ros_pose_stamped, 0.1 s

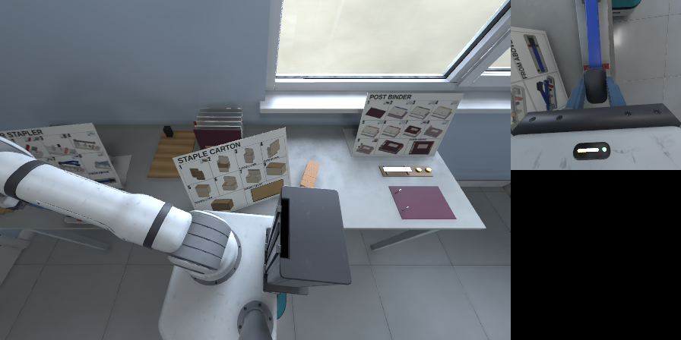R 689 -124 135, -26 -2 -96, -6 100 0, 34. Base. Head -85 58. Camera -70 81 793, 5 -53 -85, -100 -9 0
pose: {position: {x: 0.6886, y: -0.1241, z: 0.1350}, orientation: {x: 0.032, y: -0.991, z: 0.005, w: 0.133}}
gripper: {position: 0.0338}
base: {forward: 0.0000, left: 0.0000, turn_left: 0.000}
head: {pan: -1.483, tilt: 1.011}

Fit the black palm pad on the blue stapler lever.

pose: {position: {x: 0.6883, y: -0.1239, z: 0.1336}, orientation: {x: 0.032, y: -0.991, z: 0.005, w: 0.133}}
gripper: {position: 0.0000}
base: {forward: -0.0001, left: 0.0000, turn_left: 0.000}
